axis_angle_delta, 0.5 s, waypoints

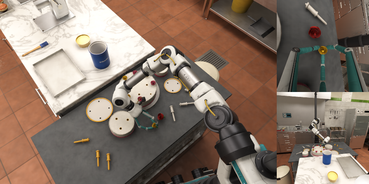R 205 -437 31, -56 44 -71, 26 90 35, 28, tips 0 -20 200, 18 11 199, -18 10 199. Base. Camera 398 22 1258, -12 -50 -86, -96 28 -3

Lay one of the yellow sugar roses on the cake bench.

position: 0.3 -0.3 -0.6; rotation: -0.62 -0.79 -0.01 0.3; gripper: 1.3; thumb: 0.0 0.3 -0.1; index: -0.4 -0.3 -0.1; middle: 0.4 -0.2 -0.1
base: 0.0 0.0 0.0
